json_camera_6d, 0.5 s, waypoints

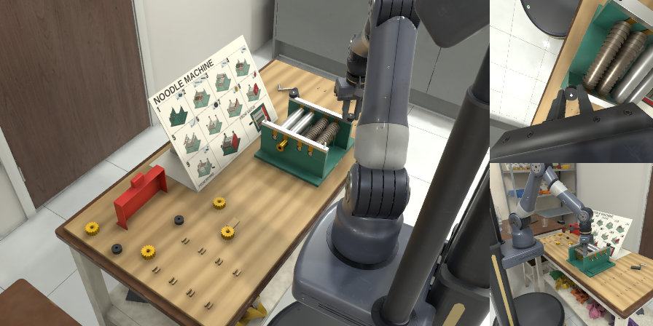R 310 -139 1441, -1 73 69, -99 7 -9, 23. Base. Camera 1791, 1 -73 -69
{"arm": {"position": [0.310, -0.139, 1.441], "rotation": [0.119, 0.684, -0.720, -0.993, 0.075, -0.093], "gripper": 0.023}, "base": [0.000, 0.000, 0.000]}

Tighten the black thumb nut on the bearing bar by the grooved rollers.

{"arm": {"position": [0.310, -0.139, 1.440], "rotation": [0.120, 0.684, -0.720, -0.993, 0.075, -0.094], "gripper": 0.038}, "base": [0.000, 0.000, 0.000]}
